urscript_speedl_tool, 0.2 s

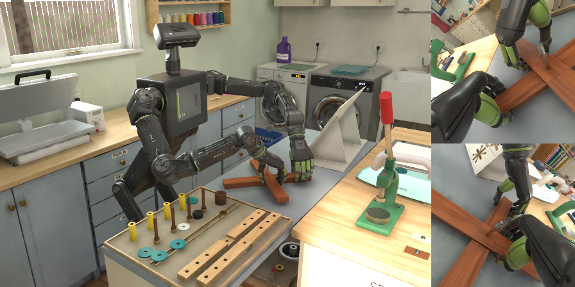R 192 633 1239, -1 100 8, 97 -1 24, 37, tips 15 22 124, 21 74 125, 4 74 125, -12 73 122, -27 71 109. L 299 642 1296, 0 100 0, -11 0 99, 39, tips 15 -19 125, 21 -73 126, 5 -74 124, -12 -72 122, -28 -70 109. Base. Camera 663, -1 36 93, 100 2 0

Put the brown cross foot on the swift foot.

speedl(in_tool([-0.004, -0.002, 0.015, 0.00, 0.00, 0.00]), a=5) # right
rq_move(194) # right
set_thumb([0.000, 0.000, 0.000]) # right
set_index([0.000, 0.000, 0.000]) # right
set_middle([0.000, 0.000, 0.000]) # right
set_ring([0.000, 0.000, 0.000]) # right
set_little([0.000, 0.000, 0.000]) # right
speedl(in_tool([0.000, 0.000, 0.000, 0.00, 0.00, 0.00]), a=5) # left
rq_move(192) # left
set_thumb([0.000, 0.000, 0.000]) # left
set_index([0.000, 0.000, 0.000]) # left
set_middle([0.000, 0.000, 0.000]) # left
set_ring([0.000, 0.000, 0.000]) # left
set_little([0.000, 0.000, 0.000]) # left
set_base([0.000, 0.000, 0.00])
